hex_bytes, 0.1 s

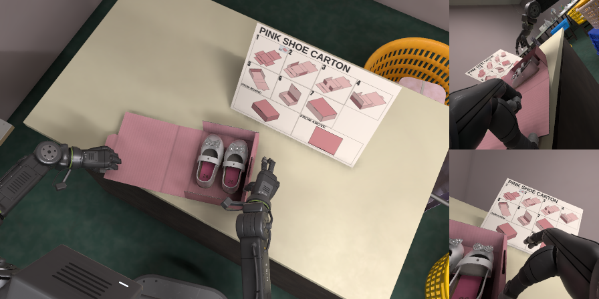R 90 1180 375, -13 86 49, 55 -35 76, 81, tips 17 -11 103, 20 89 104, 5 90 106, -8 34 56, -18 33 50. L -318 1242 415, 37 93 5, -92 37 -12, 21, tips 11 -3 95, 17 -35 54, 5 -37 62, -8 -34 56, -18 -33 50. Base. Camera 1281, 0 93 36, 100 0 0

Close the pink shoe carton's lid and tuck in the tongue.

80080080080080080000F8008008008008008008008008008008008008008008008057C57B8800800800C9D800800800800800800800800800800800800800800800800800800
